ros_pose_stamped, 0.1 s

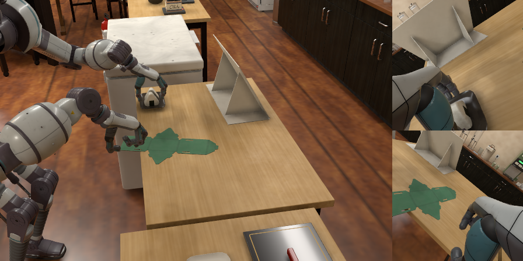R 643 -181 894, 0 0 -100, 86 51 0, 26, tips 24 26 133, 25 91 135, 8 54 93. L 582 372 814, 0 0 -100, -93 -37 0, 79, tips 22 -8 153, 30 -107 154, 6 -108 154. Base. Camera 1062 -1297 1674, -14 84 -52, 99 15 -3
right_pose: {position: {x: 0.6431, y: -0.1814, z: 0.8936}, orientation: {x: 0.494, y: 0.870, z: 0.000, w: 0.000}}
right_gripper: {position: 0.0264}
right_thumb: {thumb_x: 0.0238, thumb_y: 0.0258, thumb_z: 0.1332}
right_index: {index_x: 0.0247, index_y: 0.0909, index_z: 0.1351}
right_middle: {middle_x: 0.0084, middle_y: 0.0544, middle_z: 0.0925}
left_pose: {position: {x: 0.5824, y: 0.3723, z: 0.8141}, orientation: {x: -0.829, y: 0.560, z: 0.000, w: 0.001}}
left_gripper: {position: 0.0790}
left_thumb: {thumb_x: 0.0216, thumb_y: -0.0083, thumb_z: 0.1529}
left_index: {index_x: 0.0297, index_y: -0.1073, index_z: 0.1544}
left_middle: {middle_x: 0.0060, middle_y: -0.1081, middle_z: 0.1545}
base: {forward: 0.0000, left: 0.0000, turn_left: 0.000}

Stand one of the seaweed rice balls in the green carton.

right_gripper: {position: 0.0262}
right_thumb: {thumb_x: 0.0238, thumb_y: 0.0262, thumb_z: 0.1333}
right_index: {index_x: 0.0247, index_y: 0.0908, index_z: 0.1352}
right_middle: {middle_x: 0.0084, middle_y: 0.0544, middle_z: 0.0927}
left_pose: {position: {x: 0.5814, y: 0.3715, z: 0.7992}, orientation: {x: -0.830, y: 0.558, z: 0.000, w: 0.001}}
left_gripper: {position: 0.0713}
left_thumb: {thumb_x: 0.0215, thumb_y: -0.0127, thumb_z: 0.1534}
left_index: {index_x: 0.0297, index_y: -0.1047, index_z: 0.1549}
left_middle: {middle_x: 0.0060, middle_y: -0.1060, middle_z: 0.1545}
base: {forward: 0.0001, left: 0.0002, turn_left: 0.000}
